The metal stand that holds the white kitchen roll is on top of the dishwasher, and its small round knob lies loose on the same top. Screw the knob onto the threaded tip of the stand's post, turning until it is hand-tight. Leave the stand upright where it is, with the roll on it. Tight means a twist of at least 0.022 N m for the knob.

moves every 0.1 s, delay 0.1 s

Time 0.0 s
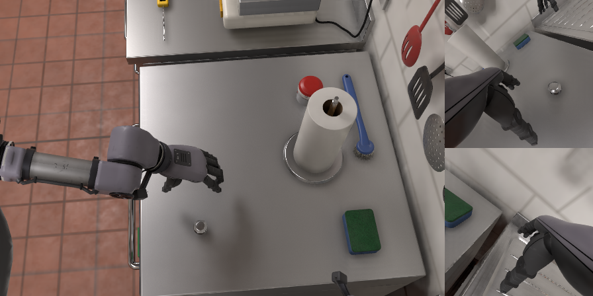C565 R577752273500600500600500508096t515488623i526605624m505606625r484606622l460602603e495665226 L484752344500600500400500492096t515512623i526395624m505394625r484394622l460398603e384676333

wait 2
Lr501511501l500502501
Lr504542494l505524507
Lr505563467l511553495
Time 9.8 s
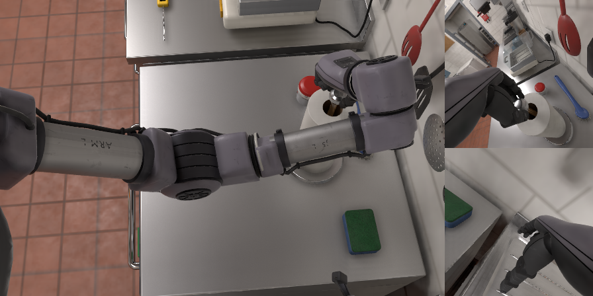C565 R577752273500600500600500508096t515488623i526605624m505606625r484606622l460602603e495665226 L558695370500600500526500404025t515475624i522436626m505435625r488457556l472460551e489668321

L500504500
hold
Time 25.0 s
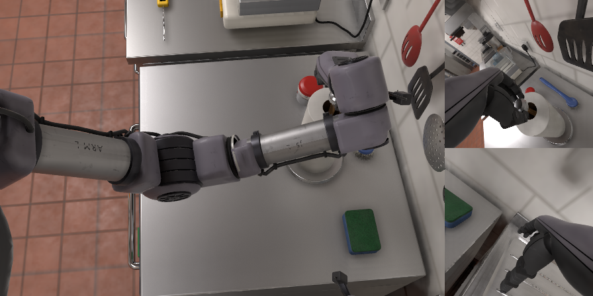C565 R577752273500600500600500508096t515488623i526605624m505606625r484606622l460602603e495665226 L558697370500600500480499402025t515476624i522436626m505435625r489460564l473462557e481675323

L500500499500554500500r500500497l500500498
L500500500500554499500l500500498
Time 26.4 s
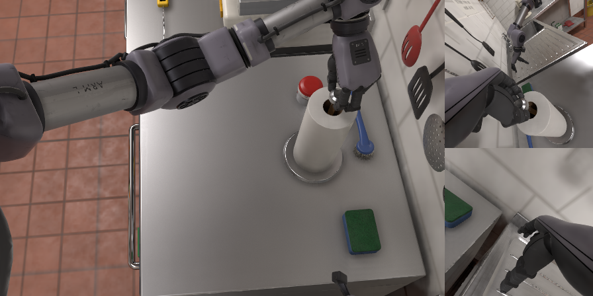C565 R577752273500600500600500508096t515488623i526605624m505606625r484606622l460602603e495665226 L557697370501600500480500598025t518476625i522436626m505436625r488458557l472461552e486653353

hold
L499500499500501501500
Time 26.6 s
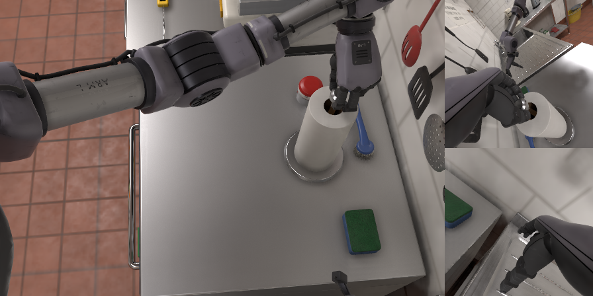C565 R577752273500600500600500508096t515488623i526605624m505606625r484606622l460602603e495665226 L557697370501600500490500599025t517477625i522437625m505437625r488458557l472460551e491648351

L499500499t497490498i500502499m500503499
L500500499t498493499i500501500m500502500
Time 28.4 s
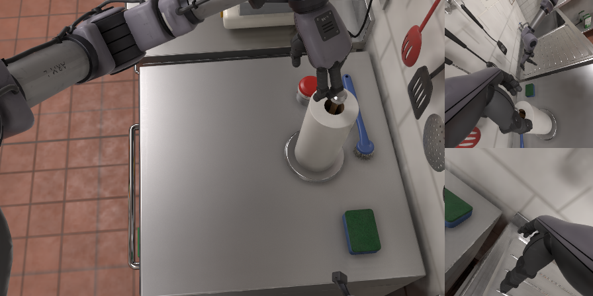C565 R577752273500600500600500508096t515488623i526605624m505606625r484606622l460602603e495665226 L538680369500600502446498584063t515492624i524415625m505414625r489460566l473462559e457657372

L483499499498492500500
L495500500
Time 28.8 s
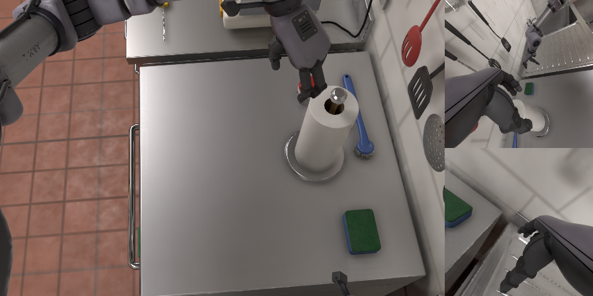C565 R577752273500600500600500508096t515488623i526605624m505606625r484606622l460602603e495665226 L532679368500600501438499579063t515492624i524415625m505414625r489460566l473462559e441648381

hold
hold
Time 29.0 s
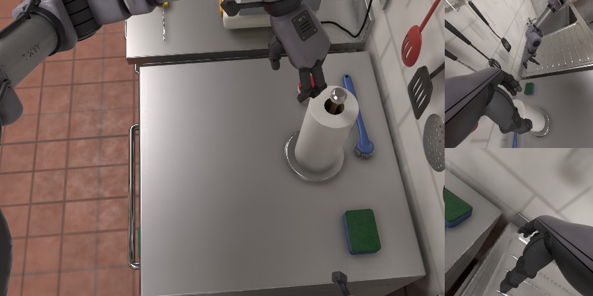C565 R577752273500600500600500508096t515488623i526605624m505606625r484606622l460602603e495665226 L532679368500600500438500579063t515492624i524415625m505414625r489460566l473462559e441648381

hold
hold
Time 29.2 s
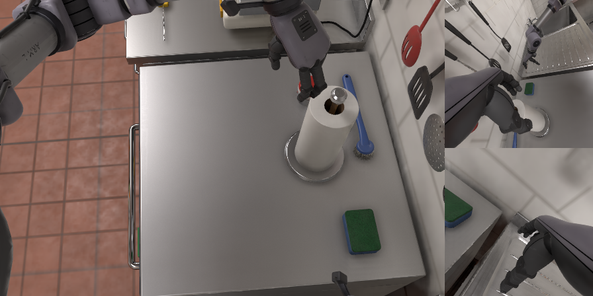C565 R577752273500600500600500508096t515488623i526605624m505606625r484606622l460602603e495665226 L532679368500600500438500579063t515492624i524415625m505414625r489460566l473462559e441648381

hold
hold
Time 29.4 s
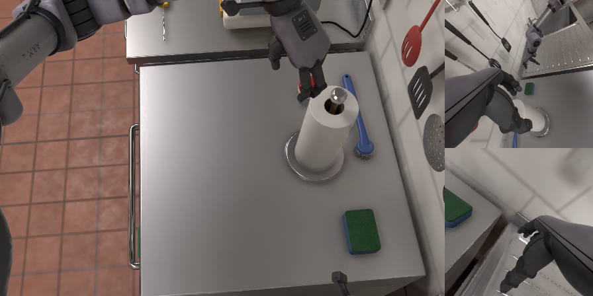C565 R577752273500600500600500508096t515488623i526605624m505606625r484606622l460602603e495665226 L532679368500600500438500579063t515492624i524415625m505414625r489460566l473462559e441648381

hold
hold
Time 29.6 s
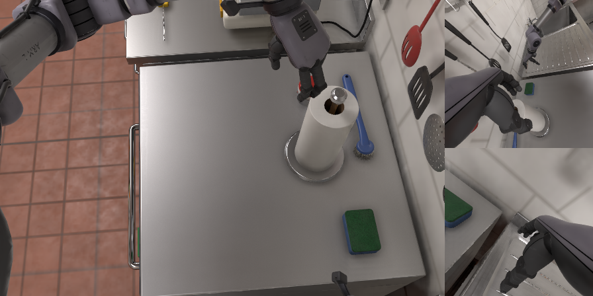C565 R577752273500600500600500508096t515488623i526605624m505606625r484606622l460602603e495665226 L532679368500600500438500579063t515492624i524415625m505414625r489460566l473462559e441648381

done
